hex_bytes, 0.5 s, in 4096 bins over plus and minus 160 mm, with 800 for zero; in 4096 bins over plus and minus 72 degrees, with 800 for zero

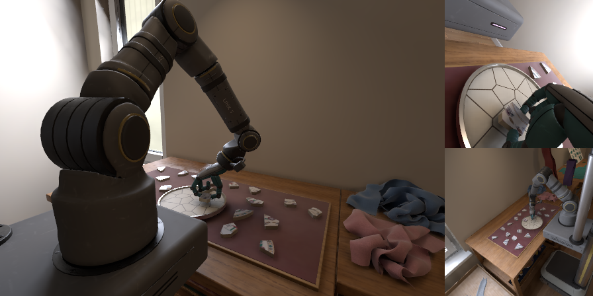R -43 279 563, -3 100 -5, -98 -2 18, 14, tips 14 21 91, 14 58 91, 5 38 53. Base. Camera 1096, 0 22 98, 100 -1 0

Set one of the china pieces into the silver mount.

7F68048AD7F780D804FFB800800800800800800800800800800800800
